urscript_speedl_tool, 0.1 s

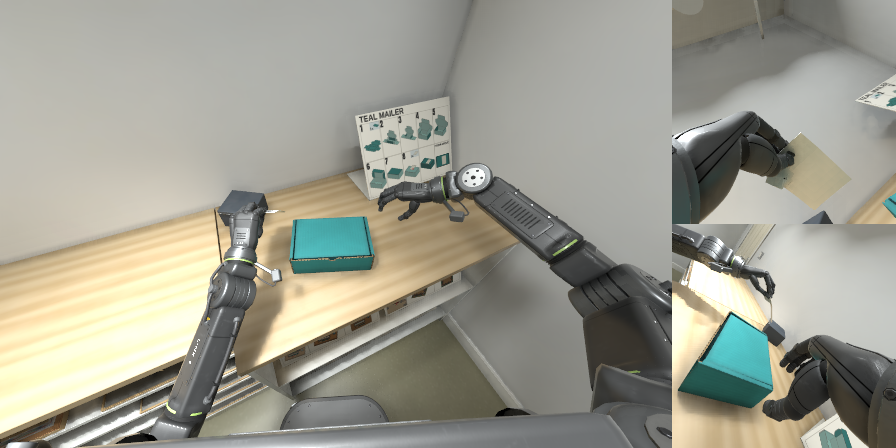R 150 431 429, -36 93 11, -89 -37 27, 48, tips 13 9 104, 17 69 105, 4 70 105, -11 70 102, -23 72 92. L -185 398 394, 3 38 92, -2 92 -38, 0, tips 12 -38 103, 17 -44 106, 2 -44 104, -10 -39 100, -23 -40 91. Base. Head -3 48. Camera 1444, 0 74 67, 100 0 0

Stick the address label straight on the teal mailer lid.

speedl(in_tool([0.000, 0.000, 0.000, 0.00, 0.00, 0.00]), a=5) # right
rq_move(104) # right
set_thumb([0.000, 0.000, 0.000]) # right
set_index([0.000, 0.000, 0.000]) # right
set_middle([0.000, 0.000, 0.000]) # right
set_ring([0.000, 0.000, 0.000]) # right
set_little([0.000, 0.000, 0.000]) # right
speedl(in_tool([0.000, 0.000, 0.000, 0.00, 0.00, 0.00]), a=5) # left
rq_move(255) # left
set_thumb([0.000, 0.000, 0.000]) # left
set_index([0.000, 0.000, 0.000]) # left
set_middle([0.000, 0.000, 0.000]) # left
set_ring([0.000, 0.000, 0.000]) # left
set_little([0.000, 0.000, 0.000]) # left
set_base([0.000, 0.000, 0.00])
set_head([0.00, 0.00])
